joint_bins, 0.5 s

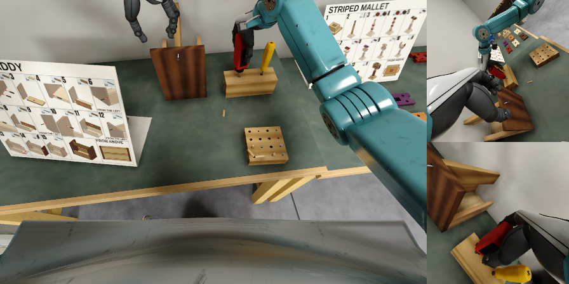R joints 64 6 -34 65 29 -76 9, 661 -92 977, 0 0 -100, 94 34 0, 62, tips 15 7 125, 21 84 125, 4 85 125. L joints 110 40 -98 88 112 -56 -27, 552 132 1099, 8 3 -100, -36 93 0, 47, tips 15 -15 124, 21 -77 125, 4 -78 125. Torso joints 327. Base. Head 0 62. Camera 125 0 1364, 47 0 -88, 0 -100 0

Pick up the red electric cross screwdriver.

124 128 127 125 127 135 126 147 128 127 128 128 127 128 128 127 128 128 128 128 128 128 128 128 125 128 128 128 128 128 128 128 128 128 128 128 128 128 128 128
